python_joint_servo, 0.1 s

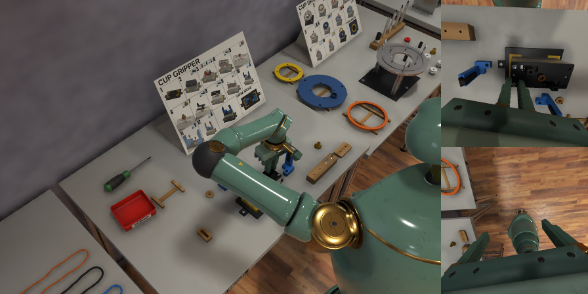R joints 141 84 -111 131 -119 130 -129, 329 -360 233, -1 0 -100, -77 -64 0, 110. L joints 119 49 -120 117 -109 84 -122, 438 227 98, 0 0 -100, -33 95 0, 14. Torso joints 303. Base. Camera -324 598 1184, 62 -17 -76, -26 -97 0
right.servo_j([2.464, 1.464, -1.930, 2.284, -2.080, 2.275, -2.251])
right.gripper.move(0.110)
left.servo_j([2.071, 0.852, -2.092, 2.035, -1.896, 1.474, -2.128])
left.gripper.move(0.014)
torso.move(0.303)
base.move(0.000, 0.000, 0.000)

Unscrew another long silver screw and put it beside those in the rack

left.servo_j([2.063, 0.852, -2.082, 2.031, -1.901, 1.481, -2.057])
left.gripper.move(0.000)
